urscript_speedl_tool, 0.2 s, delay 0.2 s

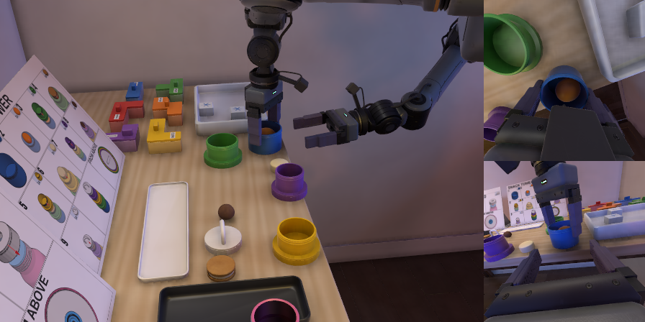R 137 528 1040, -98 9 -18, -18 0 98, 94. L 40 516 1023, 0 100 0, 52 0 85, 80. Base. Camera 557, -2 50 86, 100 3 0

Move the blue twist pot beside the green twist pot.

speedl(in_tool([0.000, 0.000, 0.000, 0.00, 0.00, 0.00]), a=5) # right
rq_move(0) # right
speedl(in_tool([0.001, 0.000, 0.005, 0.00, 0.00, 0.00]), a=5) # left
rq_move(0) # left
set_base([0.000, 0.000, 0.00])
